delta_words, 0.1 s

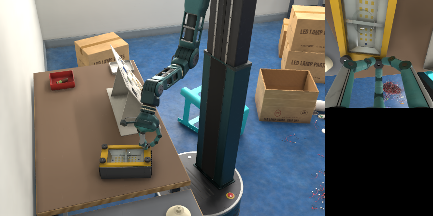R -60 1020 1163, 0 100 0, 37 0 93, 19, tips 0 -18 152, 15 8 152, -15 9 152. Base. Camera 1117, 0 58 81, 100 0 0

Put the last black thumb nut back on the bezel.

R right 0 ccw 3 close 1t500499500i501500500m499500500 B500500500
